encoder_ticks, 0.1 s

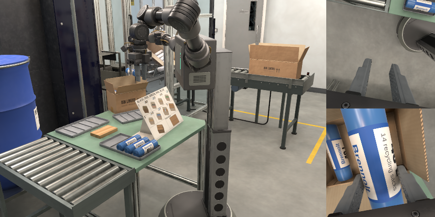R joints 114 76 -119 59 -83 4 -46, 405 -757 331, 5 -9 -99, -89 -47 0, 53. L joints 155 53 -126 132 -82 39 -65, 361 366 529, 0 0 -100, -70 -71 0, 30. Torso joints 884. Base. Camera 379 1683 826, -8 -94 -32, -100 9 -2
3340,2917,691,2722,1107,2090,1528,53,3809,2651,612,3545,1119,2490,1305,30,884,0,0,2048

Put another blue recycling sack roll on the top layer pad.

3263,2922,688,2728,1183,2110,1543,43,3808,2651,612,3545,1119,2490,1306,30,884,0,0,2048
